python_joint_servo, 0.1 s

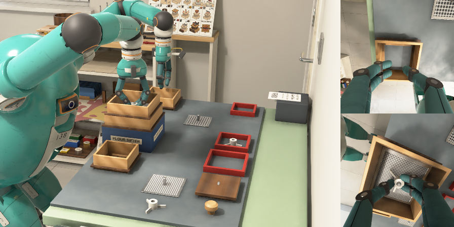R joints 149 48 -92 114 121 -76 66, 371 4 137, 1 2 -100, 91 42 1, 10, tips 0 -13 145, 12 14 146, -12 15 146. L joints 121 109 -82 129 -71 89 -44, 375 343 93, 0 0 -100, 0 -100 0, 22, tips 0 20 145, 12 -19 147, -12 -19 146. Torso joints 379. Base. Camera 832 -1354 688, -23 90 -38, 97 25 1
right.servo_j([2.592, 0.845, -1.599, 1.987, 2.114, -1.332, 1.150])
right.gripper.move(0.010)
right.move_thumb(0.000, -0.013, 0.145)
right.move_index(0.012, 0.014, 0.146)
right.move_middle(-0.012, 0.015, 0.146)
left.servo_j([2.114, 1.905, -1.439, 2.250, -1.239, 1.552, -0.764])
left.gripper.move(0.022)
left.move_thumb(0.000, 0.020, 0.145)
left.move_index(0.012, -0.019, 0.147)
left.move_middle(-0.012, -0.019, 0.146)
torso.move(0.379)
base.move(0.000, 0.000, 0.000)

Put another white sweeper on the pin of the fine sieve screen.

right.move_thumb(0.000, -0.014, 0.145)
right.move_index(0.012, 0.015, 0.146)
right.move_middle(-0.012, 0.016, 0.146)
left.move_index(0.012, -0.020, 0.147)
